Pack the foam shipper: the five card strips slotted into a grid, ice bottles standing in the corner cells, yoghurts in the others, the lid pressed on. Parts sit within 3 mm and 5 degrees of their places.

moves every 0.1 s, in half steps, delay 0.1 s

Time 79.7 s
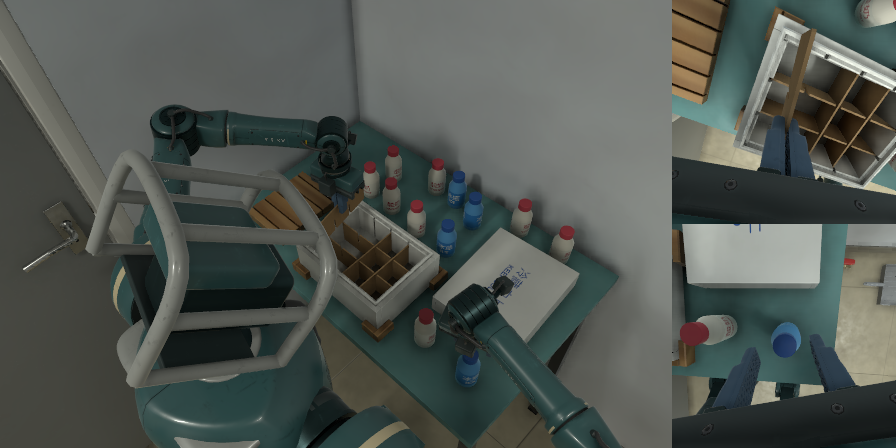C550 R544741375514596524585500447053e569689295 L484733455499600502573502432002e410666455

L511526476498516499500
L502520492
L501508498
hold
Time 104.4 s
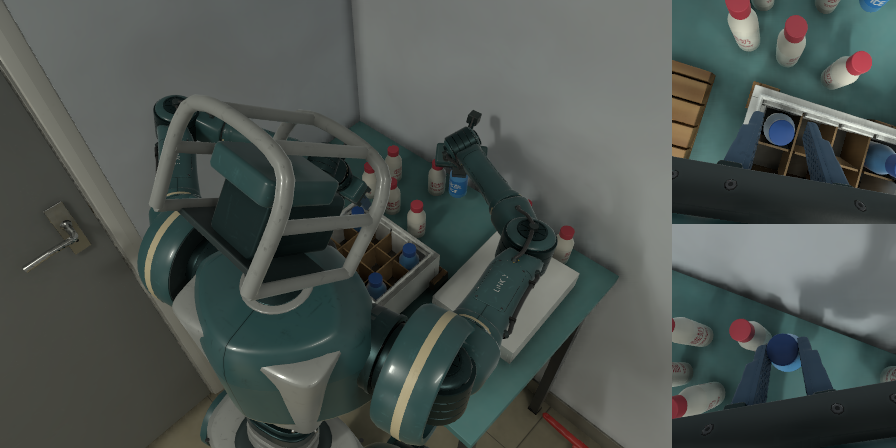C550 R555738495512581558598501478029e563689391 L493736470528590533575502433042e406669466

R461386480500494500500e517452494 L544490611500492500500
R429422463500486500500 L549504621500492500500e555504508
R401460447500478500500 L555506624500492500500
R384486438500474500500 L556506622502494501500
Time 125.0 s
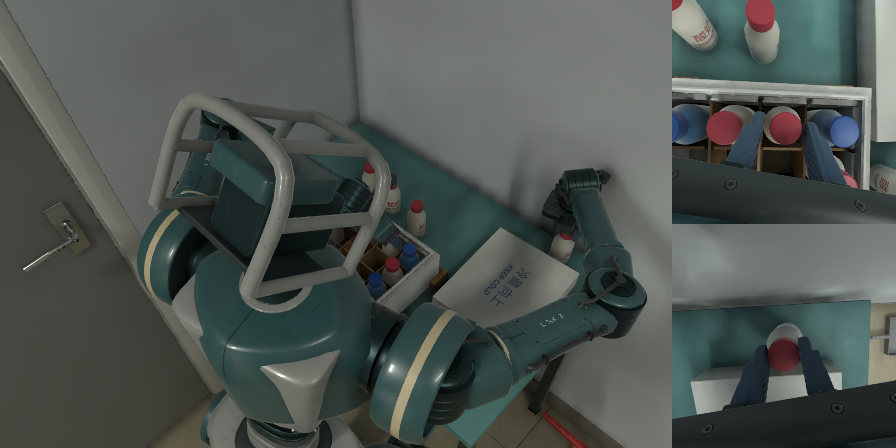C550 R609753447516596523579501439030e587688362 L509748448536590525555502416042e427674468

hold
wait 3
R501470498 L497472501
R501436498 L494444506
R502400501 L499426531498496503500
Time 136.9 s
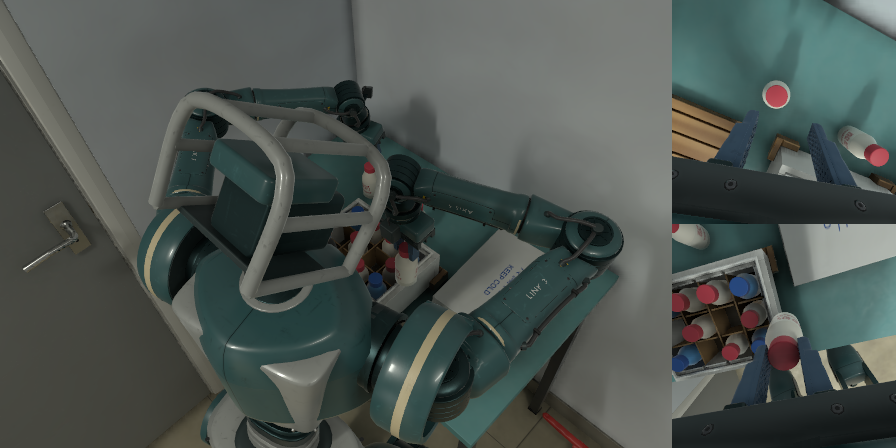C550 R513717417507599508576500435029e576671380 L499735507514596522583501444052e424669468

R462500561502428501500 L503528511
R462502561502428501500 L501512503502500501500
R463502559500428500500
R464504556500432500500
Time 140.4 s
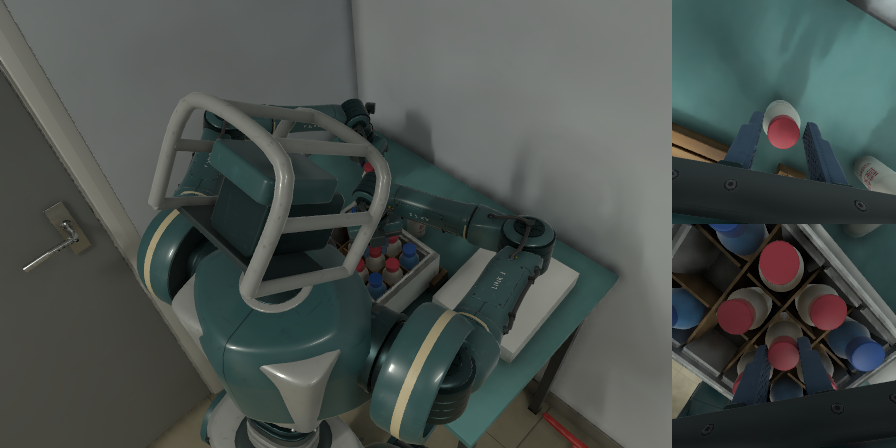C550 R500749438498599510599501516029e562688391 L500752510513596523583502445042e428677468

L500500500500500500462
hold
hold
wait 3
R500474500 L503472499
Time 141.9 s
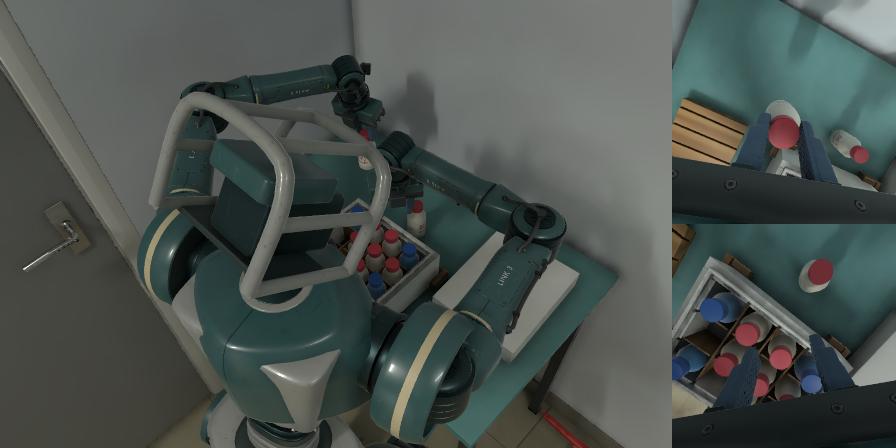C550 R517734460499598520600501503052e564681391 L497719502514596523582502443029e417660466

R557512575514514499500 L458488383500508500500
R535524549510508499500 L457498380499510502500
R516534525 L458502378497510501500
R504526509 L458502383497510501500e457494487
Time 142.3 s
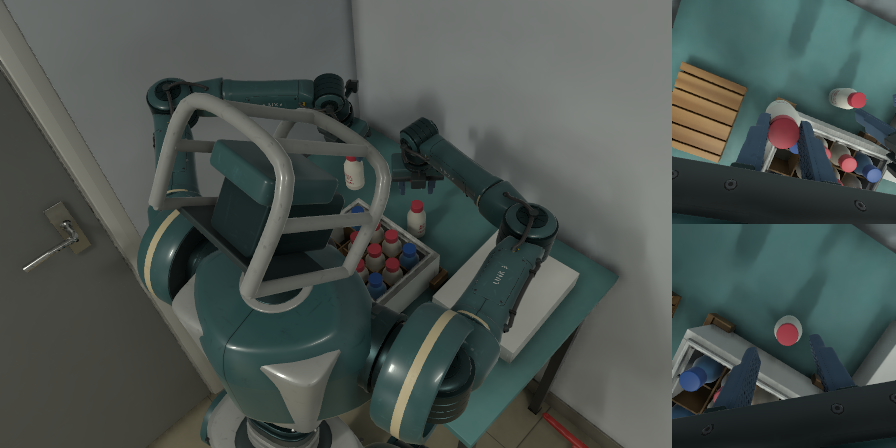C550 R527737473501596527600501494052e562682392 L490716482515596523579502439029e407658465

L460506391498508499500e463494489
L471524420500506500500
L484544450
R500502500 L493554476497502501500
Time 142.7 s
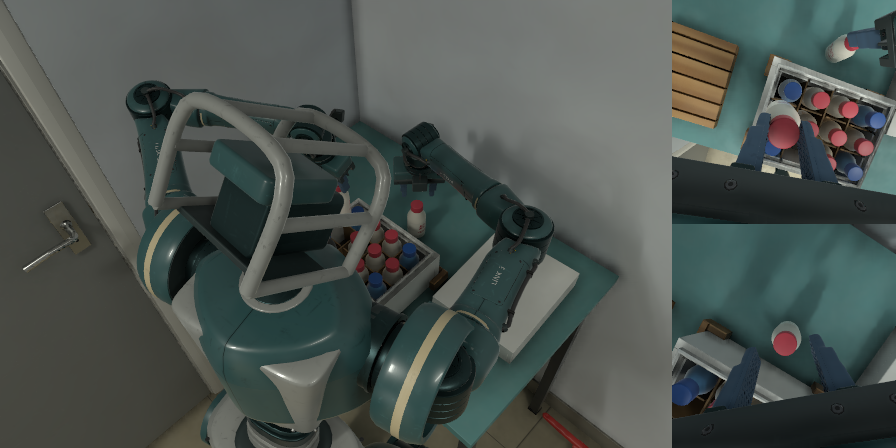C550 R527740474501596528600500494052e561683393 L481719459517596522575502434029e399659463

L498546492
L499528497
hold
hold
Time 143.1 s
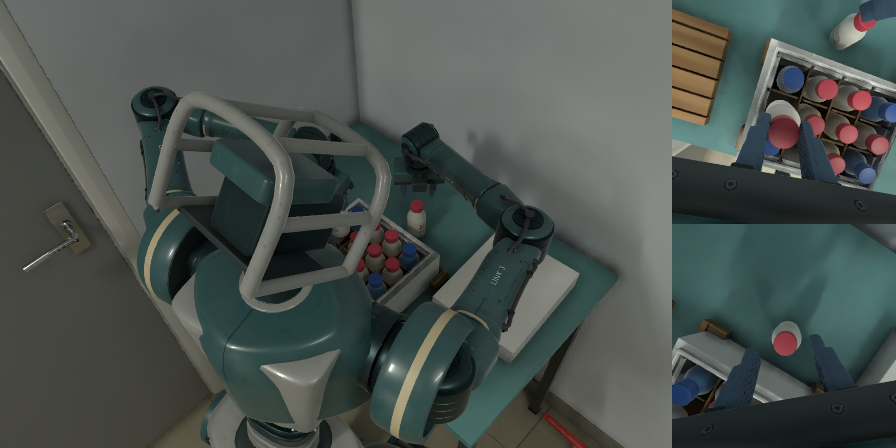C550 R527740474501596528600500494052e561683393 L481727458517596521575501434029e400662464

hold
R501522498500500500490 L503520504
R501544498 L504542505
R503552499 L504562505
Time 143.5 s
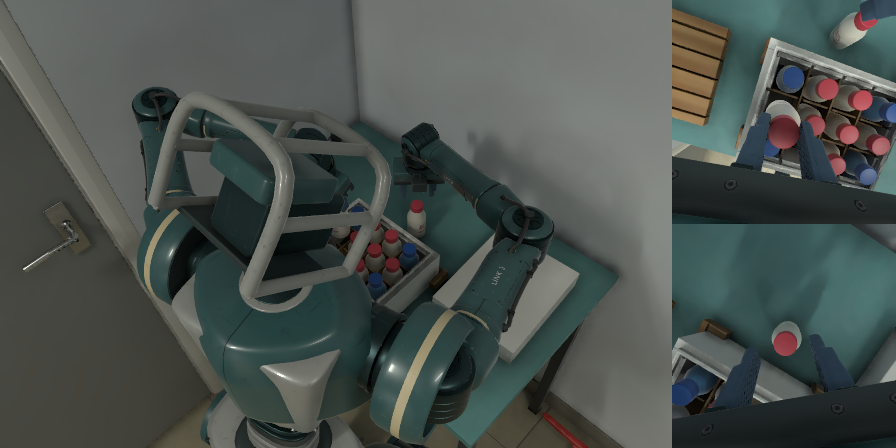C550 R527743473501596528600500494045e561686392 L481730458517596521575502434029e401664464

R499542502 L502566505e515524506
R497534501 L498562503
R497526501 L497548501
R498514499 L497536501
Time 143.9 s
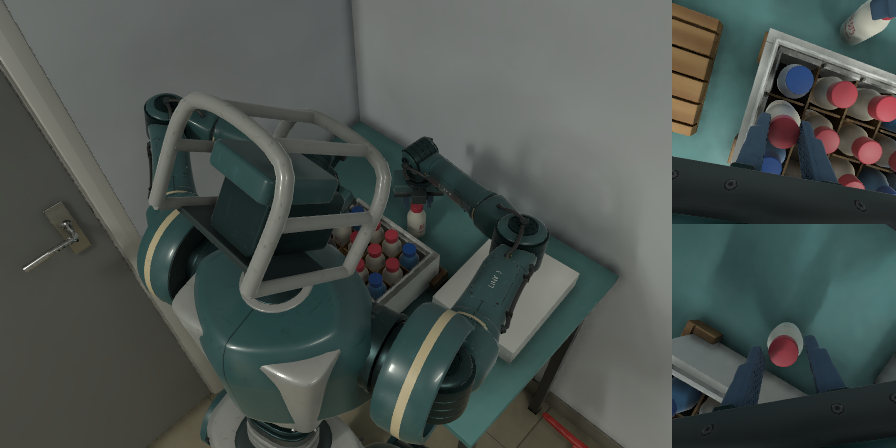C550 R527751474501596528600501494042e560689392 L481742459517596521575502434029e402667465

L500526500
hold
L500504500
hold
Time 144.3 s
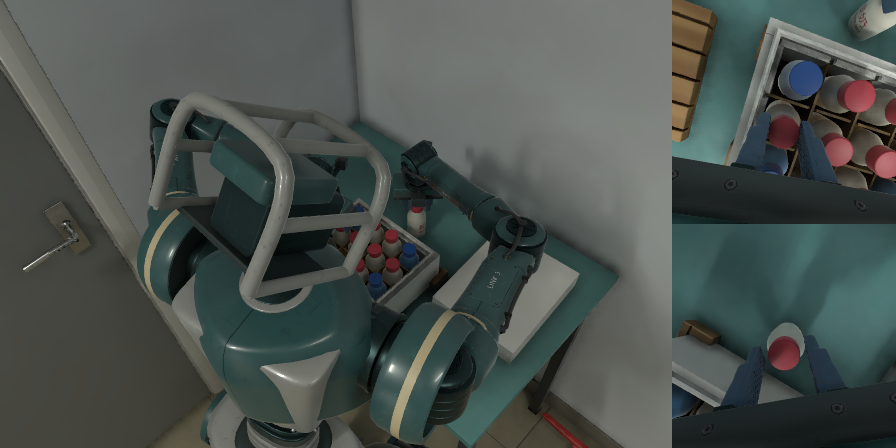C550 R527753474501596528600500494042e560690392 L481747459517596521575502434029e403670466

hold
R500500500500500500460 L500502500500500500514
R502500501500500500460 L500502500500500500513
R502500501500500500463
R500500500
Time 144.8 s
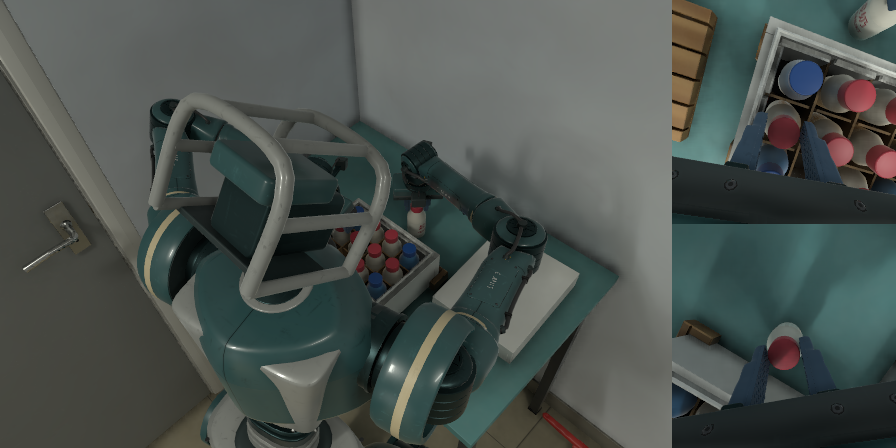C550 R527753474501596528600500494030e560690392 L481748459517596521575501434042e403670466

hold
hold
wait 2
R502474501 L500474500
R501442503 L496446503500498500500
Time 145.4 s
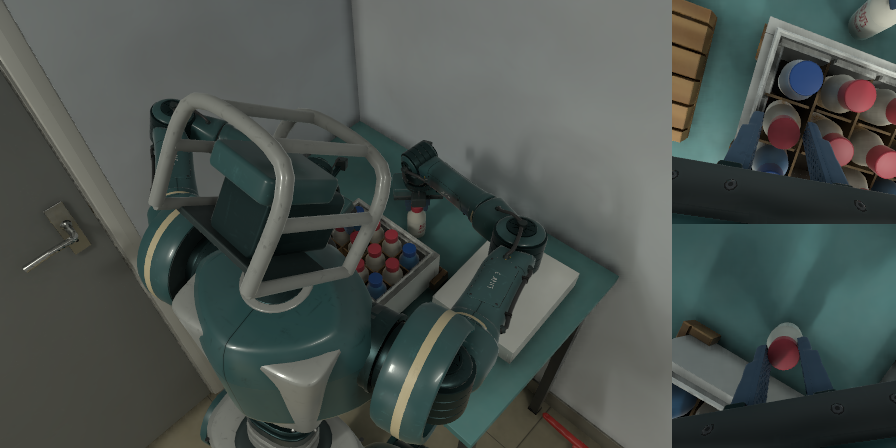C550 R527753474501596528600500494029e560689392 L481747459517596521575501434042e403670466

R498408503 L479428513499492502500
R493390501 L455430528495484504500
R488382493 L433454543493476505500
R479388484 L420482549490470506500
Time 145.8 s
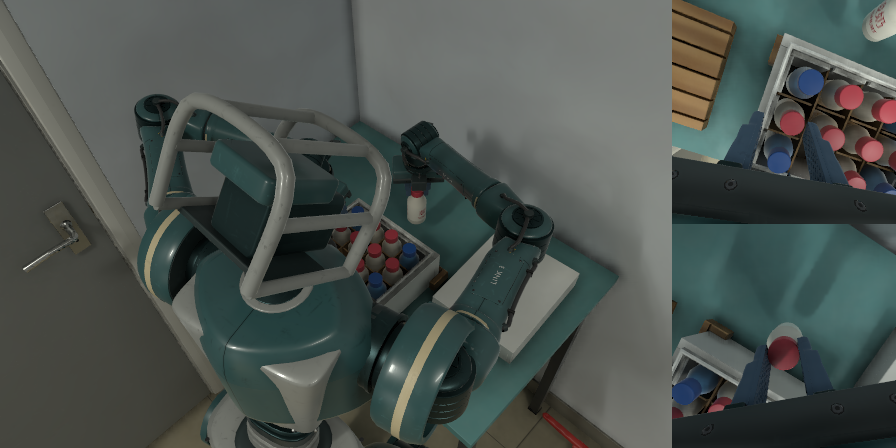C550 R526733474501596528600501494029e561678393 L475733463514597521580501440042e393665462

R452418462499490502500 L430500544493472505500e447504475
R423452441499478502500 L449504531495480504500e467498482
R404482426500474500500 L473502515498490503500e484500491
R399498423500474500500
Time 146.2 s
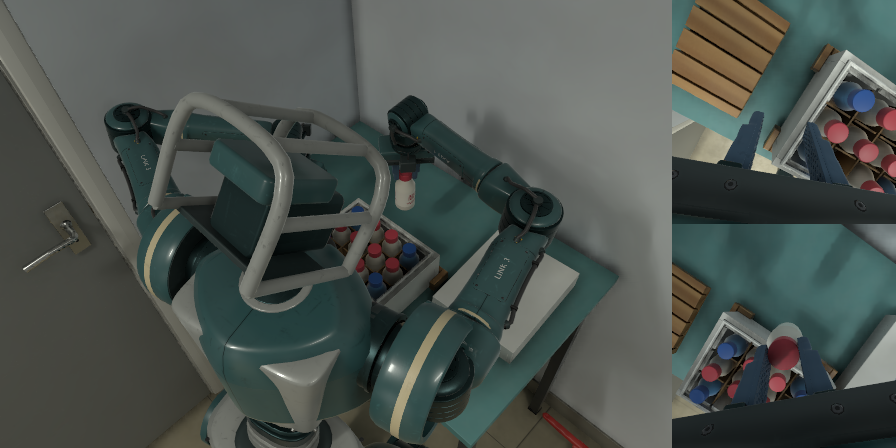C550 R514718465498596528600501504029e562672392 L462733471507598517589501454042e384666458

R399502423500474500500
R400502424497474501500e482508513 L500502500500500500500
R401498427497476501500
R407500432500478500500
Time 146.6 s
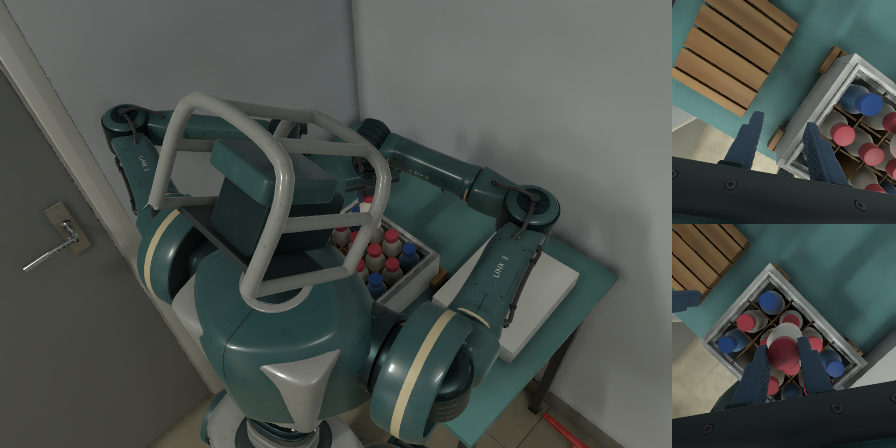C550 R493718449493596527598501522029e559673395 L462733471507598517589502455042e384665458

R432518446500484500500
R458538465500490500500
R482550483499494502500
R491546495
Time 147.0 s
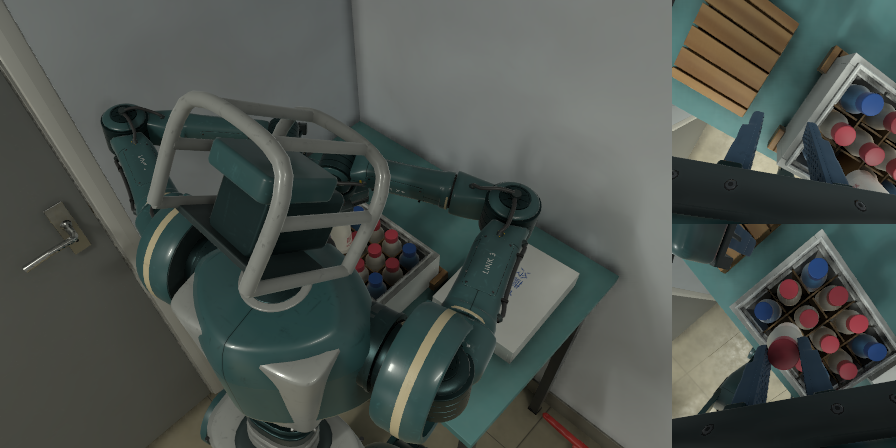C550 R480723439491596526595501532029e555676397 L462733471507598517589502455042e384666458

R500528500
hold
R502500501
hold
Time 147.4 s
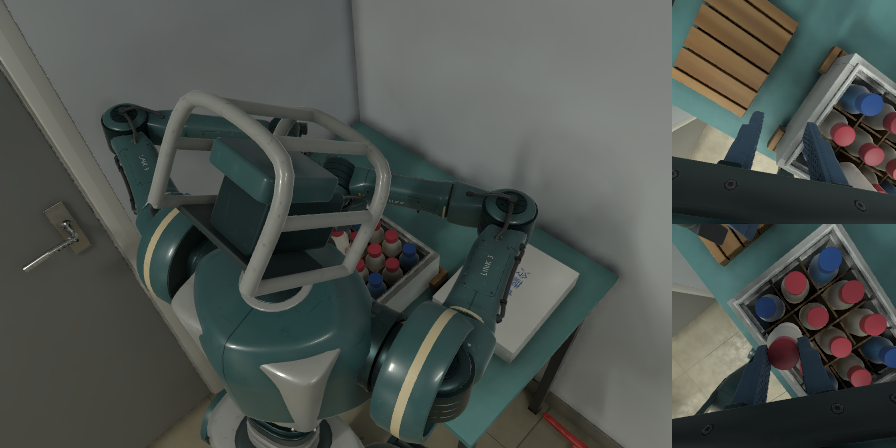C550 R480728439490596526595501533029e555678397 L462733471507598517589502455042e384665458

R500502500
R499518502
R499536502
R502556501
R503566499
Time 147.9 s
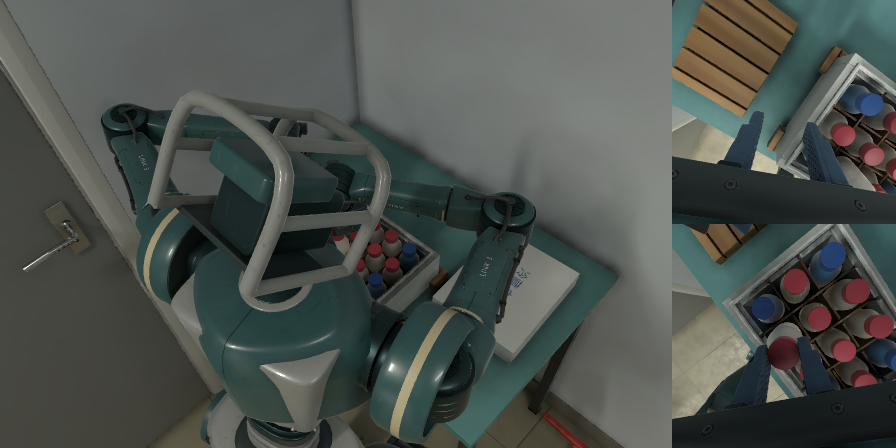C550 R480735440490596526594501533029e554681397 L462733471507598517589502455042e384665458

R503564499
R500552500
R498538499
R498524499
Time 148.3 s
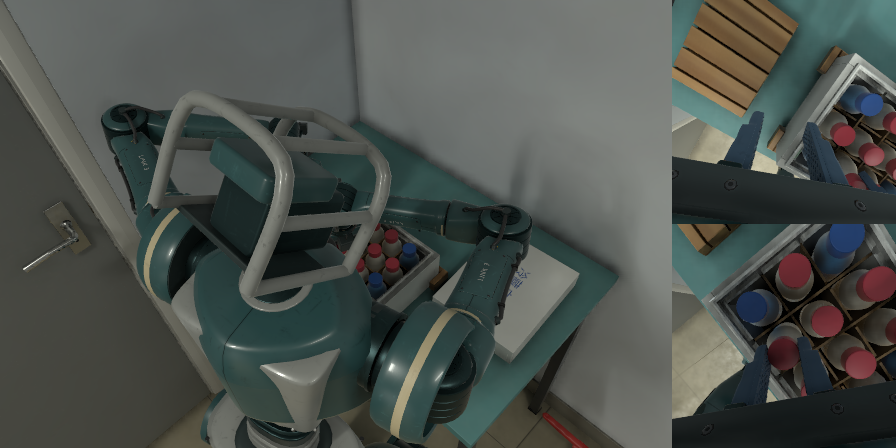C550 R480746440490596526595501533029e554686396 L462733471507598517589502455042e384665458

R498512499
hold
hold
R500502500500500500514
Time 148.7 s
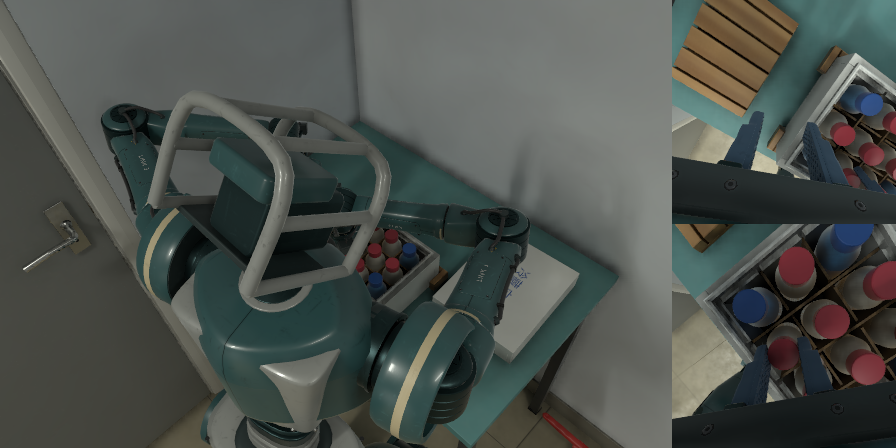C550 R480748439490596526595501533029e554687396 L462733471507598517589502455042e384665458

R500502500500500500513
hold
hold
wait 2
R502472501
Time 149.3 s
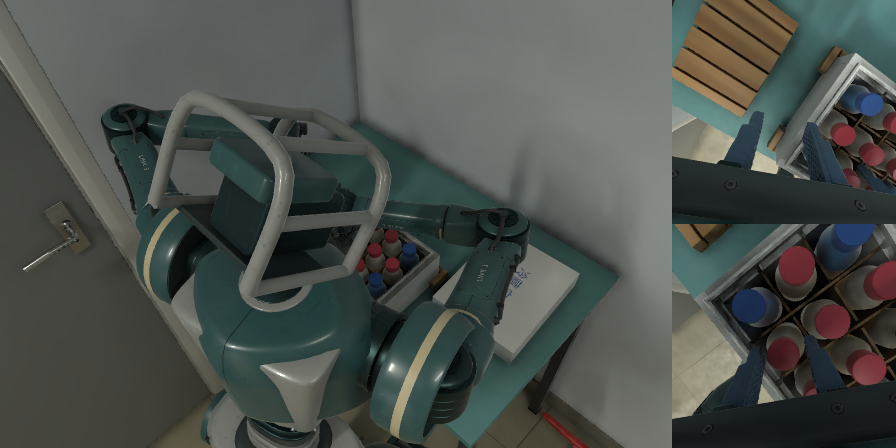C550 R480748439490596526595501533042e554688396 L462733471507598517589502455042e384665458

R505444498500502500500
R519428495499512502500
R536434488496526503538
R565456481495546504500e547488473
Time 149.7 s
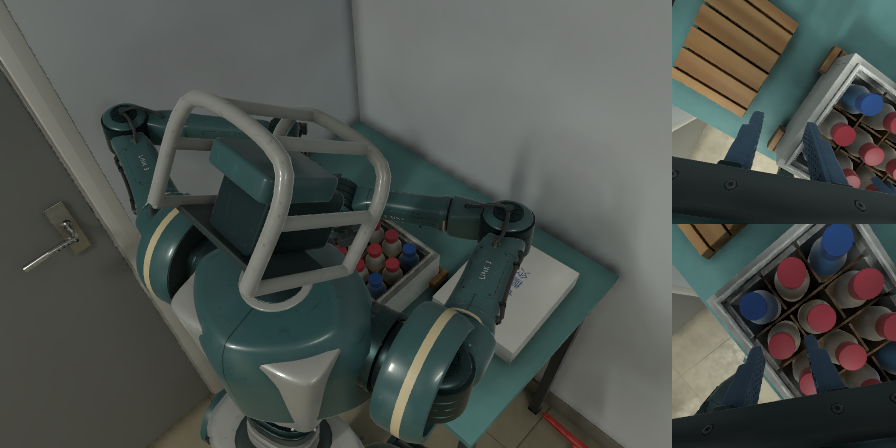C550 R482739439490596526596501530042e556683396 L462733471507598517589502455042e384665458

R588482478496562507500
R600500476495570509500
R602504477492570510500 L505498498500498500538
R602508477493570508500 L529502493497486501500
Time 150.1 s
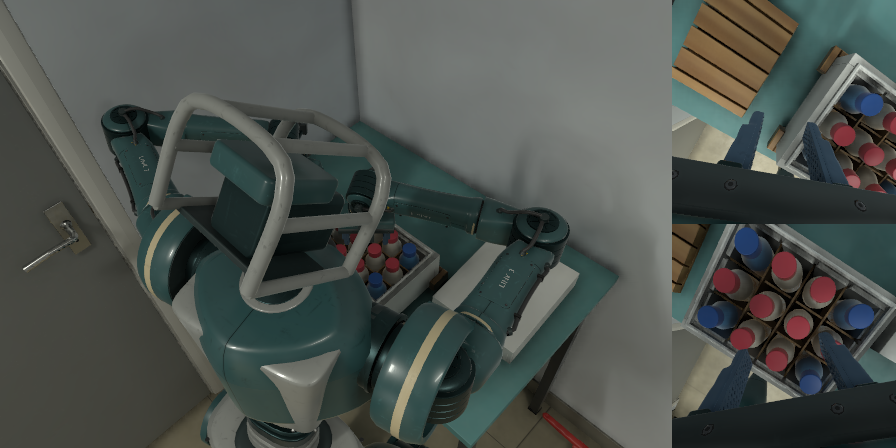C550 R501734434497597526598507484080e571682385 L462733471507598517589502455042e384666458

R603508475493570508500 L559504485496472500500
R601510471493570508500 L592504474494458499500
R599510470493570508500 L612506466492448498500e627486539
R595508468493570508500 L625508464490444497500e644490530
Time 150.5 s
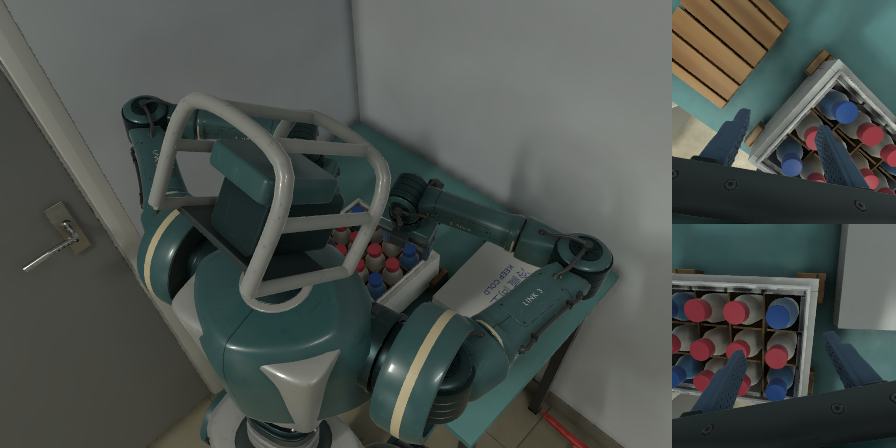C550 R522735428503598521577511438080e582684371 L476734467504599515597500476077e404664465

R597502469493572508500 L629510466490442497500
R601504471495570509500 L626510467490442497500
R602506472495570509500 L625508469492442498500
R602508472493570508500 L623502468492442498500
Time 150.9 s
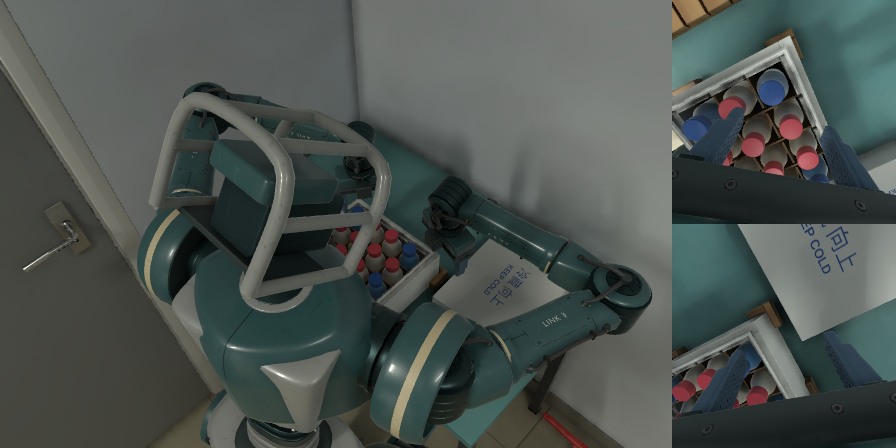C550 R543737422506599515536512408080e590685355 L502736459500600509599499517080e433665466

R603504475493570508500 L627498465490442497500
R601504474493570508500 L625500469491444495500
R600504473493570508500 L623504472493444496500
R600504473493570508500 L610504474493450496500
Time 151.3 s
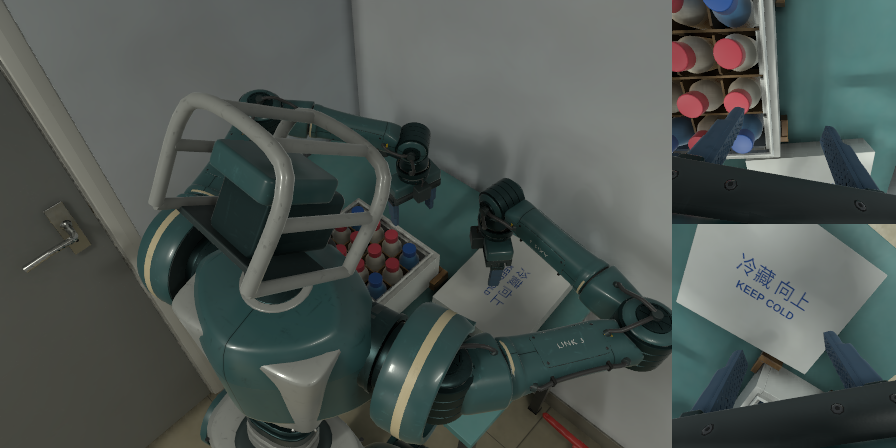C550 R561737416506600508492509401080e593685345 L525736453498600503586500551080e452668461

R598502472495568509500 L591504477495460497500
R592500474496566507500 L569502483497476498500
R586500477494558506500 L552500488
R570500482495536504500 L530500496
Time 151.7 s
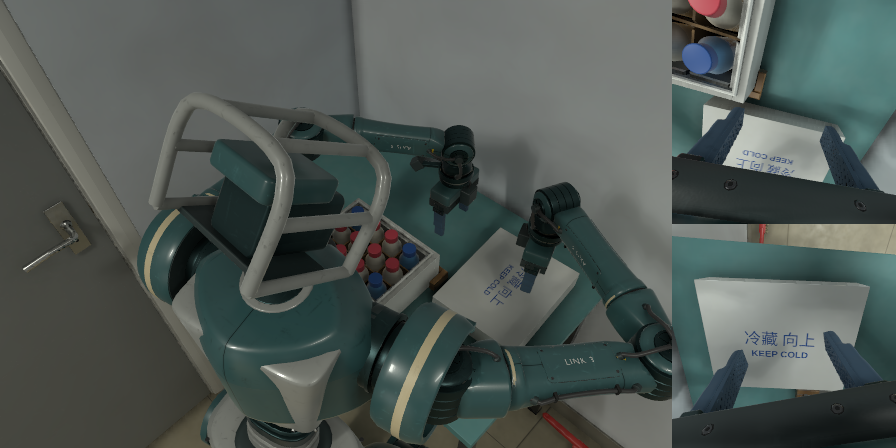C550 R584738410501600502440502420080e595684334 L546737447499600498567502574080e472672449

R551500487
R527500492501502498500
hold
hold
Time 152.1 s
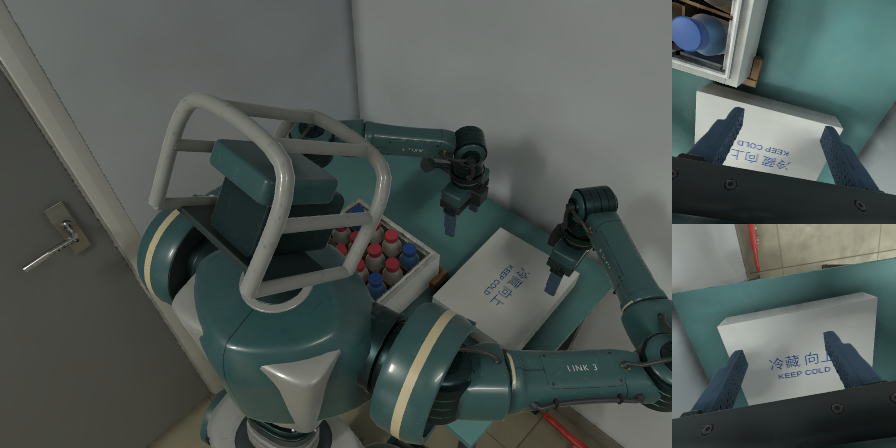C550 R593738407500600500432500427080e595684331 L548737447499600498567502574080e473672448

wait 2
B500500499
B497501492
B493503483
B492504479
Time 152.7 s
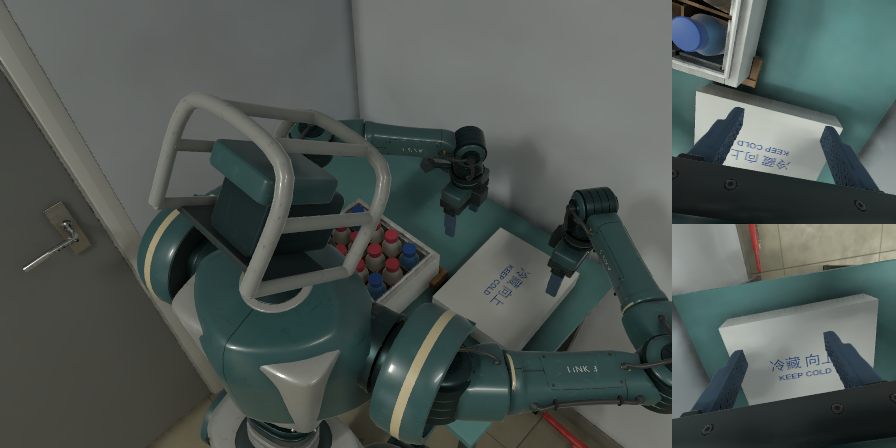C550 R593738405501600500431501428080e593684328 L549737445499600498569502573080e474672447

L499498497 B495503487
hold
hold
hold
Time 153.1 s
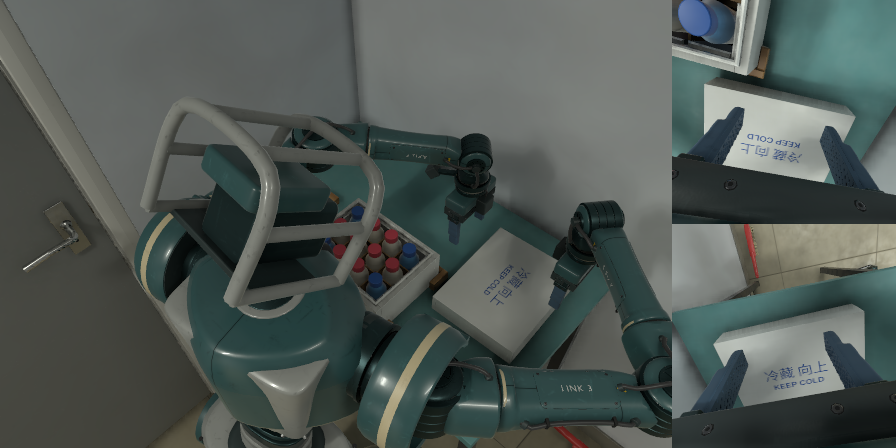C550 R593738400501600501429501430080e592684324 L550737441499600498571502571080e475672446

hold
R499526502 L501528498
R500558504 L503558499
R498588503 L502588497
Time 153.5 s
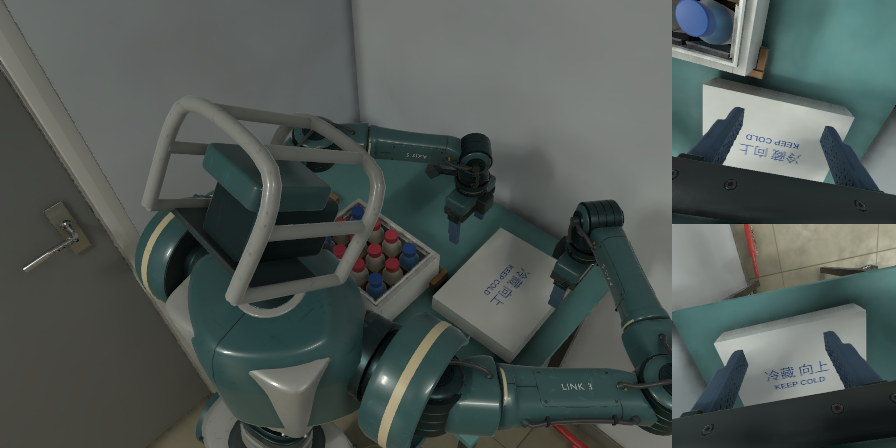C550 R593741400501600501429501430080e591686324 L550740441499600498571502571080e476676445

R498598503 L503598499
R498596503 L501598498
R501582503 L501586503
R500564500 L501564503
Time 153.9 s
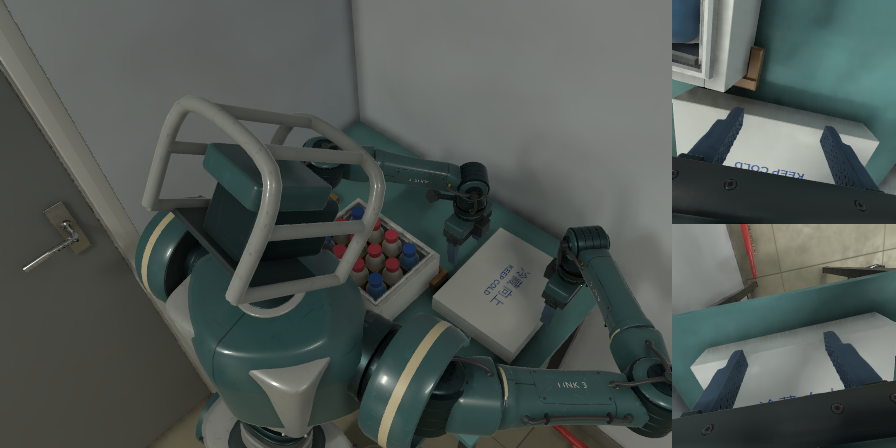C550 R593759401500600500429501430080e590691326 L551757441499600498571502571080e478684443

R498544499 L501542498
R495522502 L505520496
R492506507 L509506491
R489500512 L511500488
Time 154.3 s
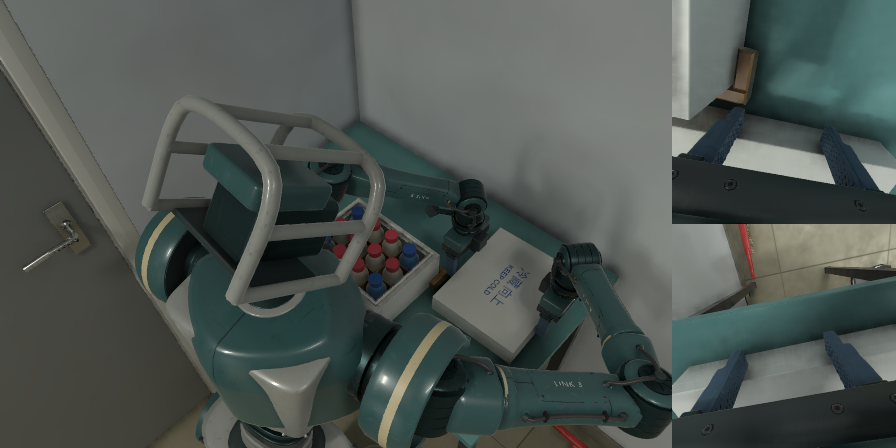C550 R592769401501600500429501430080e589695327 L551767441499600498571502571080e479690440

R485500515 L513500484
R480500519 L515500481
R479500521 L517500477
R478500522 L518500476
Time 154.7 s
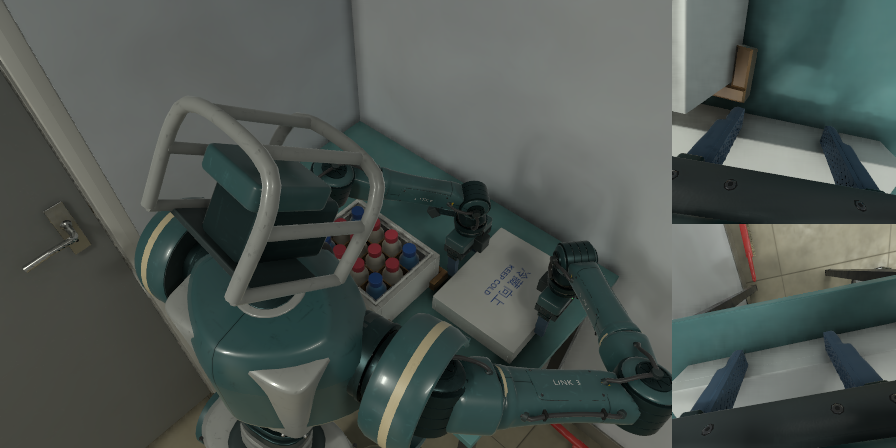C550 R592769401503600499429501430080e589695329 L552767441498600500571502570080e481690438

hold
hold
R478474520 L517472473
R478444520 L517440473
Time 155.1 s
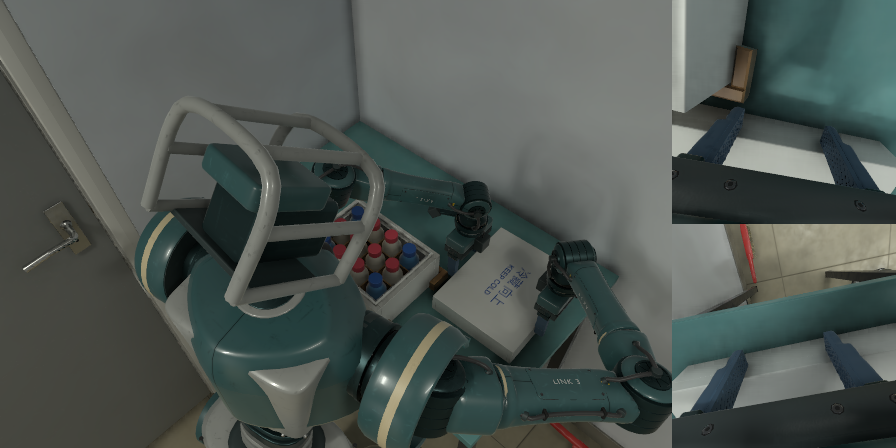C550 R592768401503600498429501430080e589695329 L552767441497600500571502570080e481690438

R478408522 L519408474
R478392522 L517394473
R481384522 L519388474
R479390518 L520394472
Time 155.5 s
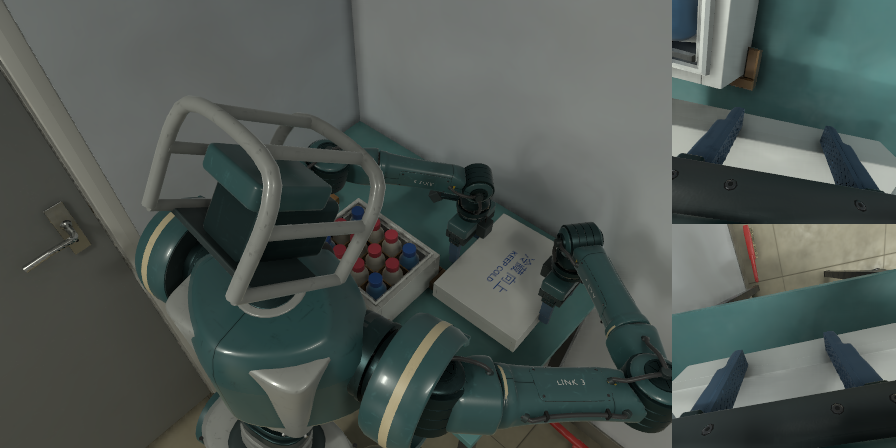C550 R592751402503600498429501430080e591688327 L552749441497600501571502571080e479678443

R477408517 L519412474
R475432516e503472506 L517434473
R477462517 L517462473
hold
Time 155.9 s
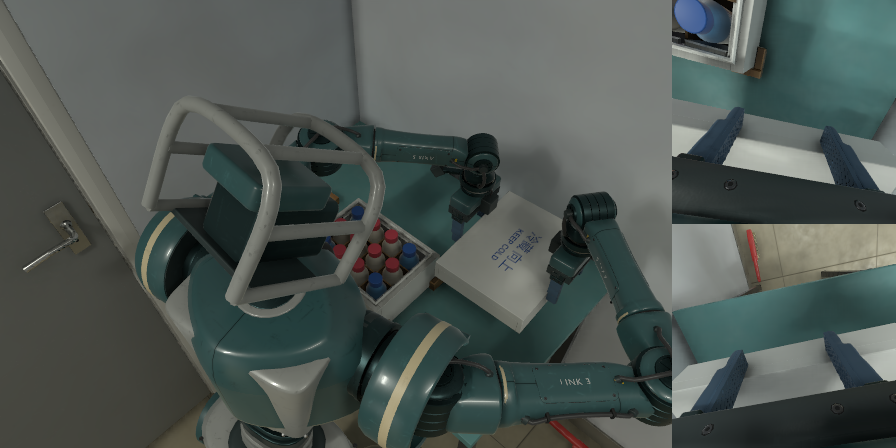C550 R592736401503600498428501430080e592683327 L552735441497600501571502570080e478672443

R479494518
hold
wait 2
B499502500
B497503500
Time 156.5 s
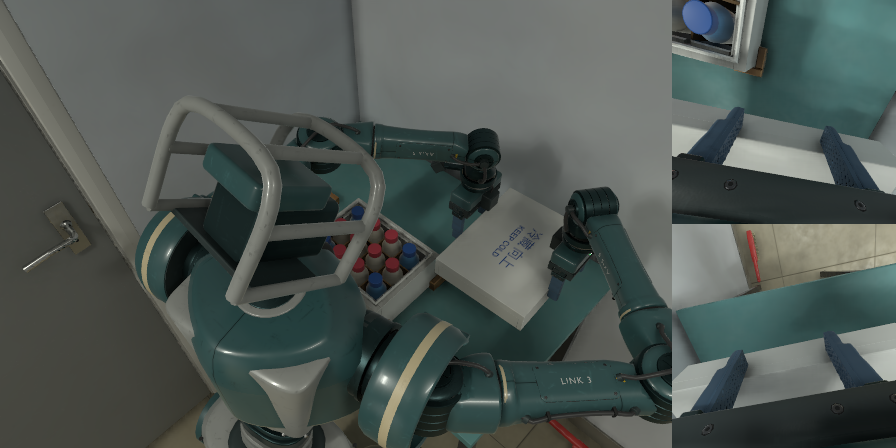C550 R592734401503600498428501430080e592682327 L552733441497600500571502570080e478671443

B496504500
B495505500
B495506500
B494507500
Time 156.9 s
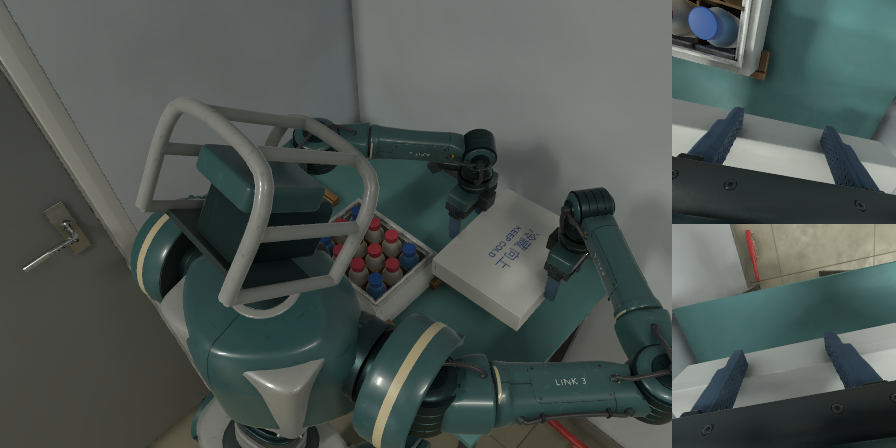C550 R590734401503600498428501430080e589682327 L549733441497600500571502570080e475671443

B494507500
B493508500
B493508500
B493508500
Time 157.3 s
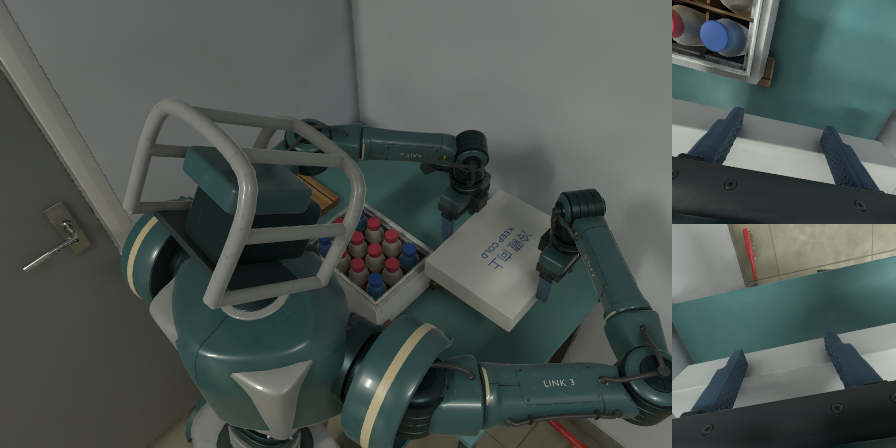C550 R586734401503600498428501430080e586682326 L546733441497600500571502570080e472671443

B493508500
B493508500
B494507500
B494506500
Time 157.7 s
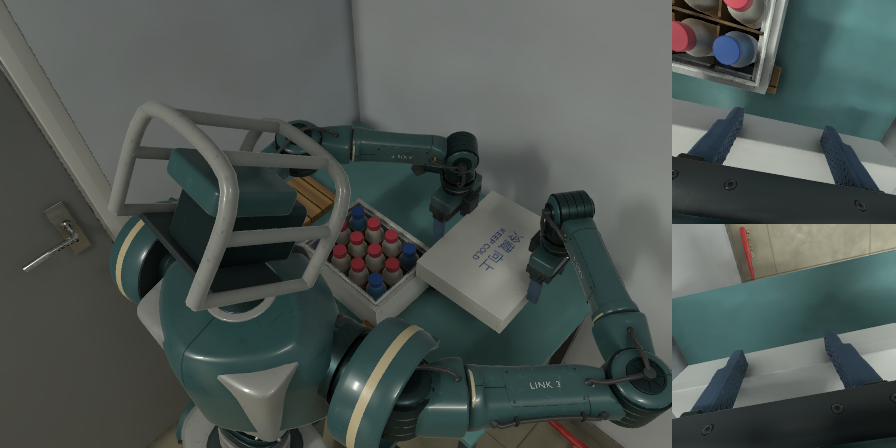C550 R581734400503600498428501430080e580682326 L541733440497600500571502570080e466671442

B495505500
B496505500
B497504500
hold
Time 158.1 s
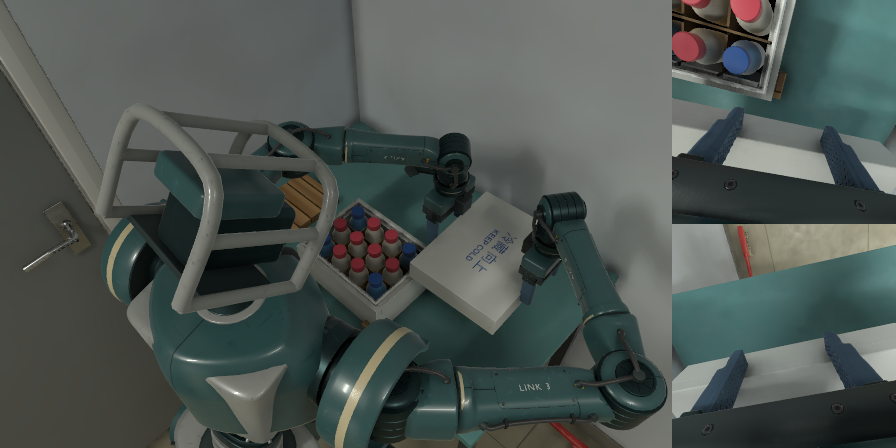C550 R578734400503600498428501430080e578682326 L538733440497600500571502570080e464671442

hold
B499501500
B498503500
B496504500
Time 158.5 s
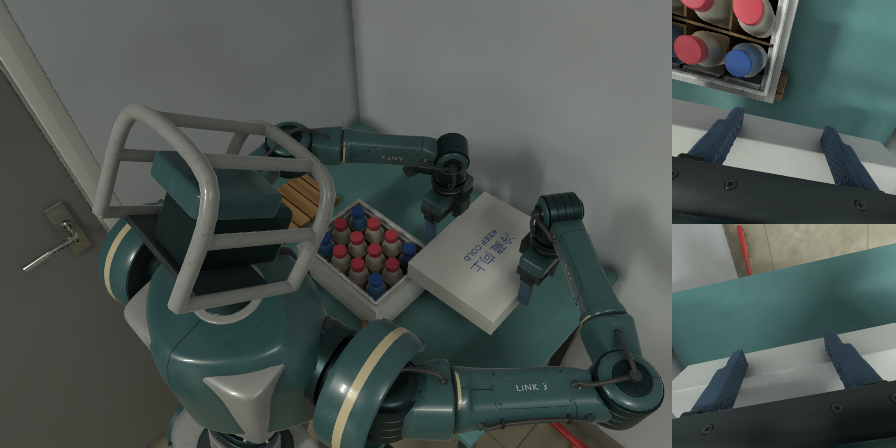C550 R578734400503600498428501430080e577682326 L538733440497600500571502570080e463671442

B495506500
B494507500
B493507500
B494507501
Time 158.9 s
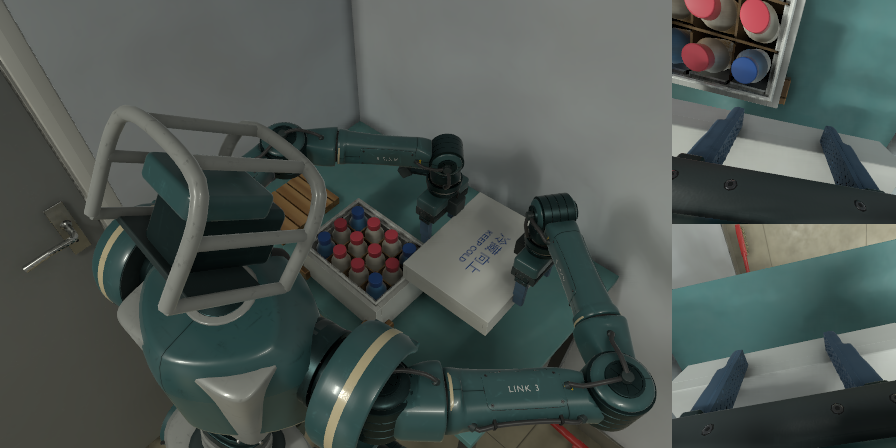C550 R575734399503600498428501430080e574682325 L535733439497600500571502570080e461671442

B495506501
B496504500
B497502500
hold
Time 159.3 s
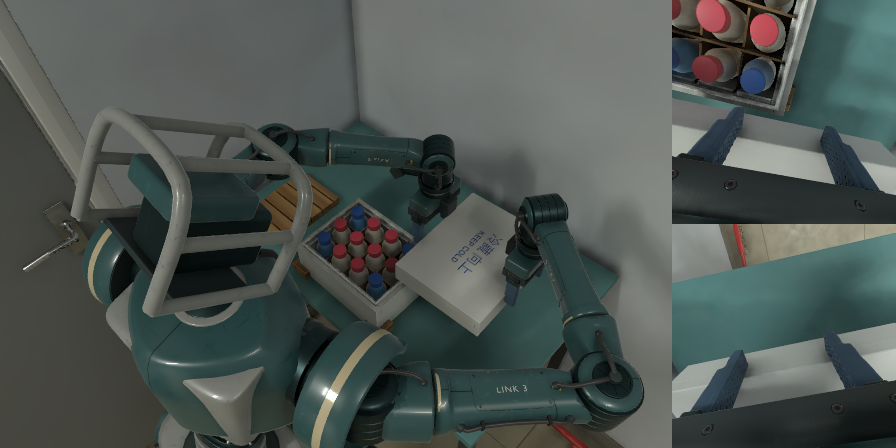C550 R571734399503600498428501430080e571682325 L531733439497600500571502570080e457671441

hold
hold
R465496538506480506500 L484496471495480493500
R451496560506460506500 L449496467495460493500
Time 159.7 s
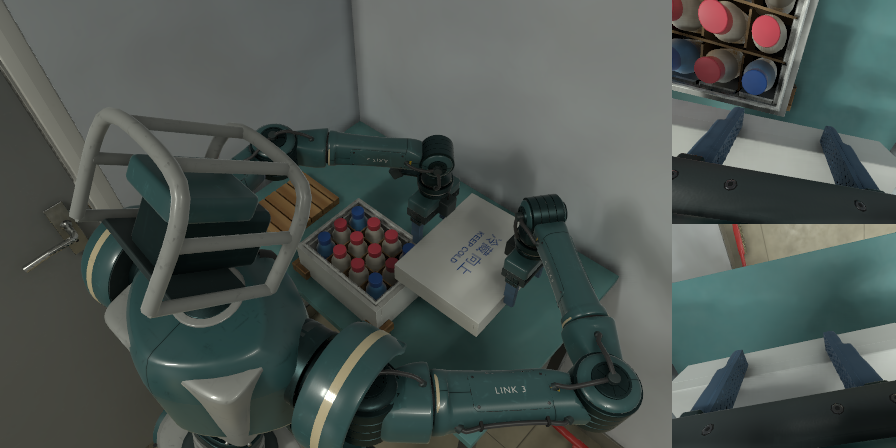C550 R571734399503600498429501430080e571682326 L530733439497600500571502571080e455671443

R436494579505446507500 L429496467495446493500
R427494585503442506500 L424496467497442494500
R421492589504438509500 L427496466497440494500
R413492591504438509500 L430496470497438494500
